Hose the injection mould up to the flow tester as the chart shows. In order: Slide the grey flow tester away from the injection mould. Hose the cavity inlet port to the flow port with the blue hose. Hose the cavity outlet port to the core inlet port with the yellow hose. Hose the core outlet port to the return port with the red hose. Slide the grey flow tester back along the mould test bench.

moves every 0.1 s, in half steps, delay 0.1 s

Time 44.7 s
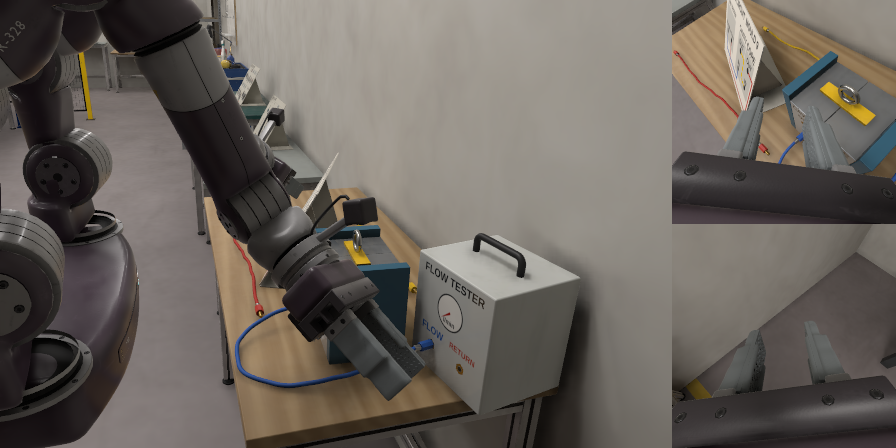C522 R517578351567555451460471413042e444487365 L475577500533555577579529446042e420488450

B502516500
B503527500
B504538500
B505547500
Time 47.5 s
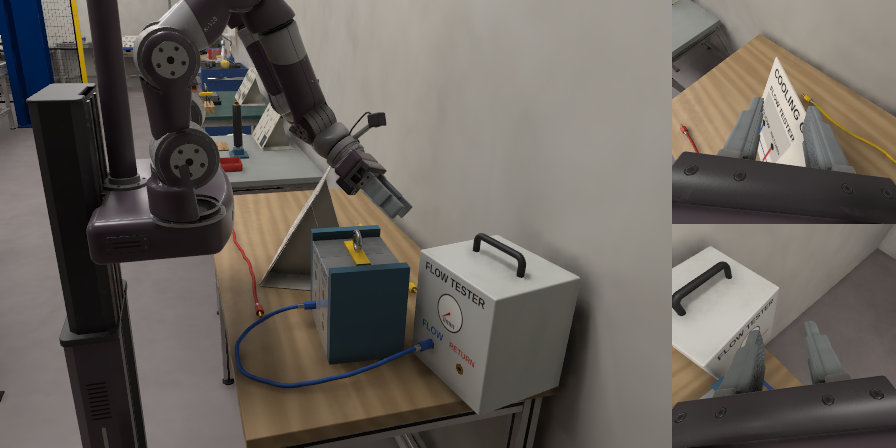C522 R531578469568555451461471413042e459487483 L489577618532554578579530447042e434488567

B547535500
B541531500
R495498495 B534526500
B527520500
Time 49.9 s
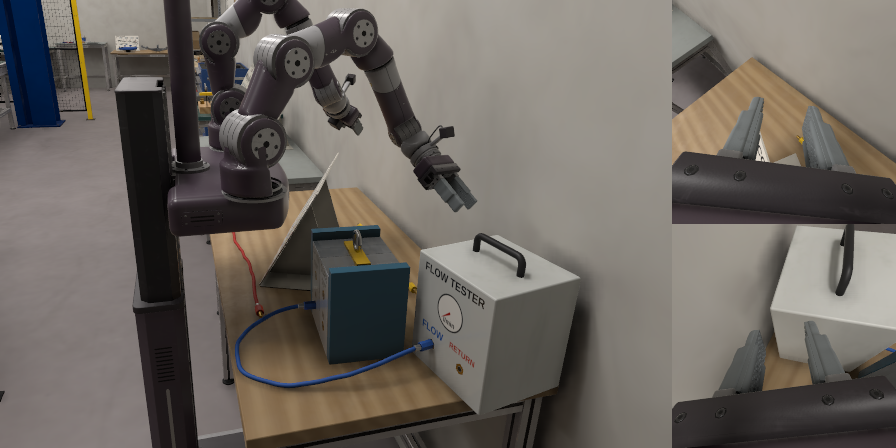C522 R571596525553557438428491431042e506509536 L511577647532554578579530447042e456488596

R486594579515526497500
R476596576515524497500
R465598572515522499500
R456598566512522501500
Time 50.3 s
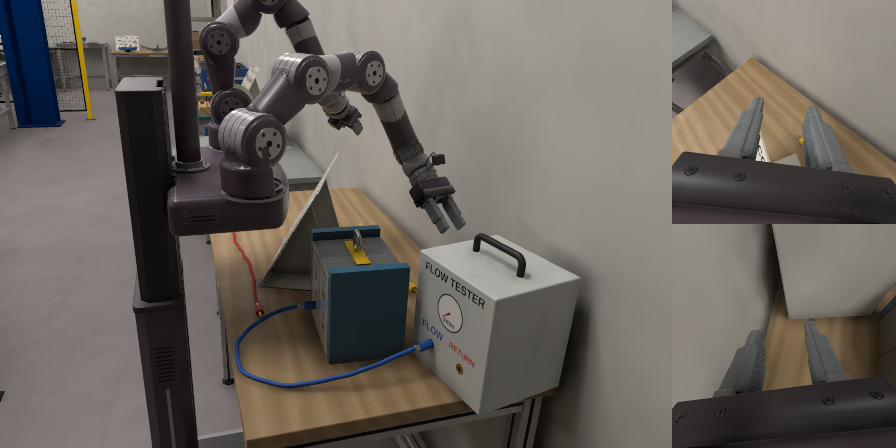C522 R569617543541563434415499447042e511530550 L511577647532554578579530447042e456488596

R449596558512520503500
R446592553511518505500
R441588550511518505500
R443580542511516505500
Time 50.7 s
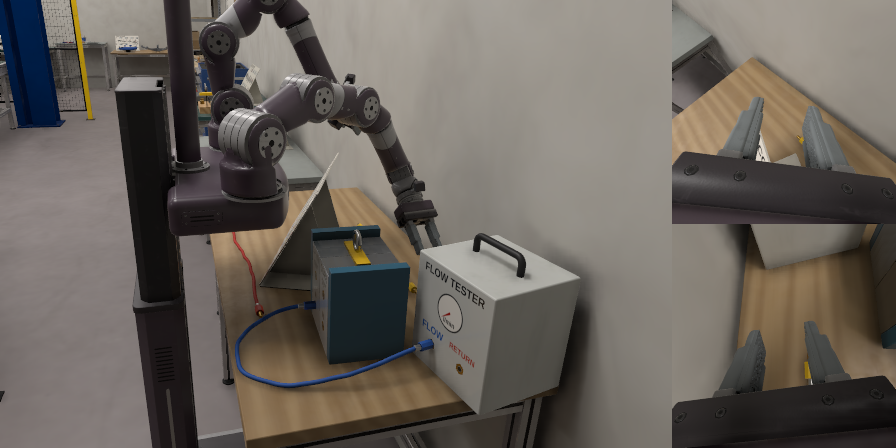C522 R558638557529568433408501461042e510550559 L511577647532554578579530447042e456488596

R458560529509512504500
R474536516506508501500
R486516507
hold
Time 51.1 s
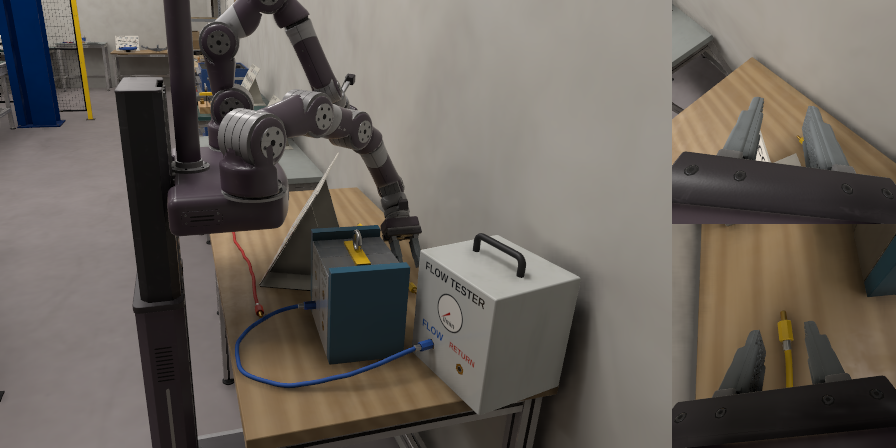C522 R549652564520572434404500471042e506562563 L511577647532554578579530447042e456488596

hold
hold
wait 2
R499500496
hold
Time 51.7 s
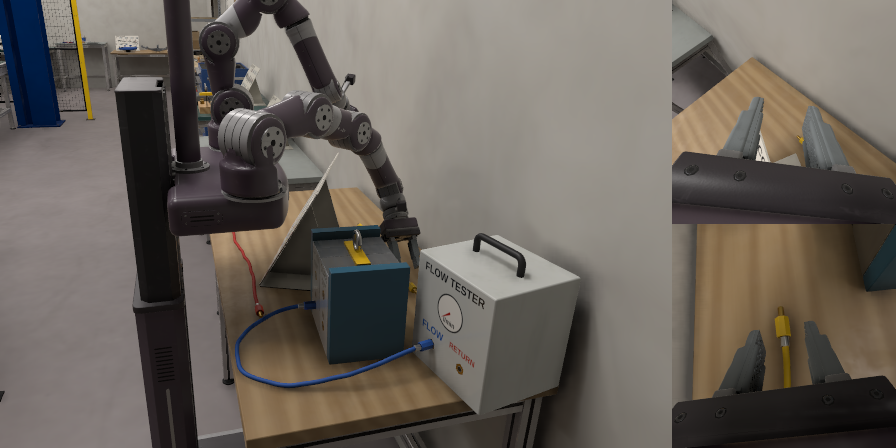C522 R549652564520573435404500471042e506562563 L511577647532554578579530447042e456488596

hold
hold
R501504494500500500497
R505514489
R508528481500502500500
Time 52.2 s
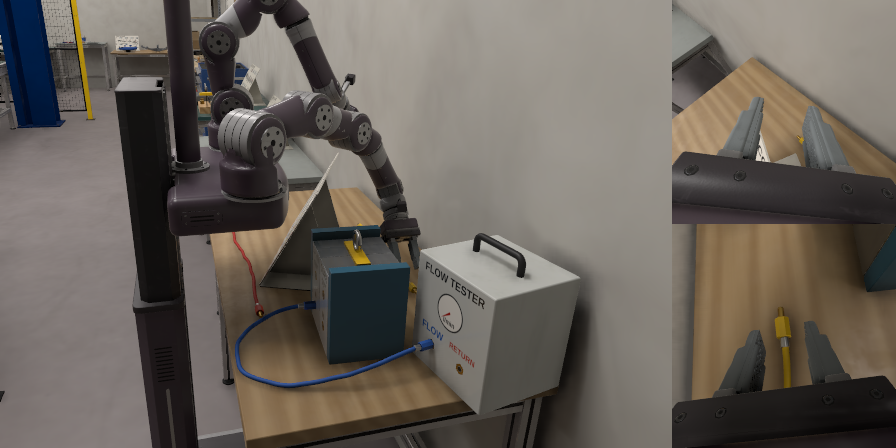C522 R549653564520573435404500471040e507563563 L511577647532554578579530447042e456488596

R509538478
R507538479502502500500
R505530487
R502518492
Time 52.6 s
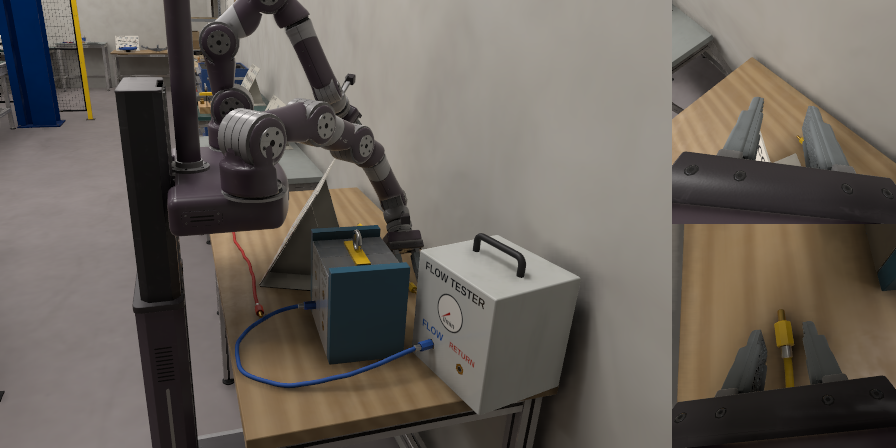C522 R551660560519573434404500472039e508570560 L511577647532554578579530447042e456488596

R499510496500500500500
hold
hold
R499502498500500500461
